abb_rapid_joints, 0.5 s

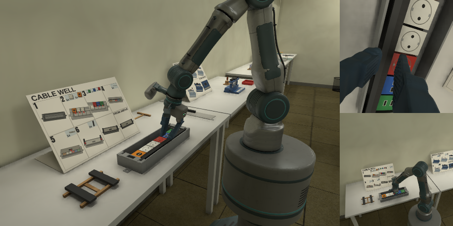R joints -52 8 136 -23 24 148, 314 294 78, 26 8 -96, 94 22 27, 22. Torso joints 26. Base. Camera -299 871 469, 67 -66 -34, -70 -71 0
MoveAbsJ [-51.5,8.3,135.8,-22.5,24.4,148.0], vmax, fine, tool0;
g_MoveTo 22.1;
Set_torso [26.4];
Set_base [0.0,0.0,0.0];

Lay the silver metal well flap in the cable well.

MoveAbsJ [-38.3,2.8,138.6,-7.2,22.8,109.2], vmax, fine, tool0;
Set_base [0.1,-0.1,0.0];
